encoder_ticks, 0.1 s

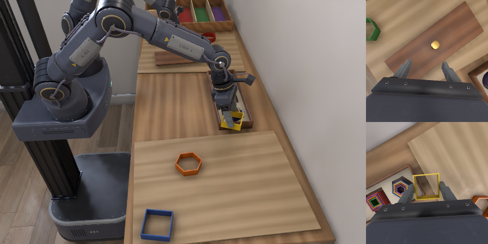R joints -5 46 -11 73 -24 46 30, 641 -273 84, 28 -11 -95, -36 -93 0, 65. L joints -47 41 -50 108 -14 33 69, 486 227 87, 22 29 -93, 79 -61 0, 80. Torso joints 530. Base. Camera 435 -1019 750, 4 74 -67, 100 -6 -1
1996,2571,1920,2876,1777,2569,2394,65,1518,2517,1476,3277,1884,2425,2832,80,530,0,0,2048

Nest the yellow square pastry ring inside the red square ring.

1952,2591,1935,2869,1770,2574,2391,60,1518,2494,1406,3326,1876,2409,2865,80,530,0,0,2048
